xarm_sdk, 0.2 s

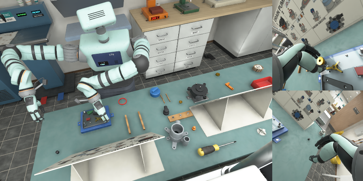R 529 -318 153, 0 0 -100, 99 17 0, 35, tips 12 16 105, 18 63 105, 3 63 106. L 529 -33 59, 0 0 -100, -81 -59 0, 35, tips 13 -15 105, 18 -63 106, 3 -63 105. Base. Camera 973 164 738, -67 0 -74, 9 99 -8
right.set_servo_cartesian([528.5, -318.4, 153.5, -179.8, 0.2, 99.6])
right.set_gripper_position(371)
right.move_thumb(12.4, 15.5, 104.7)
right.move_index(17.9, 63.1, 105.2)
right.move_middle(3.3, 63.4, 105.6)
left.set_servo_cartesian([528.8, -33.3, 59.0, -179.9, 0.0, -54.1])
left.set_gripper_position(370)
left.move_thumb(12.7, -15.3, 104.5)
left.move_index(17.6, -63.1, 105.8)
left.move_middle(3.3, -63.0, 105.4)
base.move(0.0, 0.0, 0.0)

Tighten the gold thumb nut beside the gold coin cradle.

right.set_servo_cartesian([528.5, -318.3, 153.6, -179.8, 0.2, 99.6])
right.set_gripper_position(370)
right.move_thumb(12.5, 15.3, 104.7)
right.move_index(17.9, 63.2, 105.2)
right.move_middle(3.3, 63.5, 105.5)
left.set_servo_cartesian([528.6, -33.3, 59.1, -179.9, 0.2, -54.3])
left.set_gripper_position(268)
left.move_thumb(12.7, -20.3, 104.5)
left.move_index(17.6, -56.0, 105.8)
left.move_middle(3.3, -58.0, 105.4)
base.move(0.0, -0.1, 0.0)
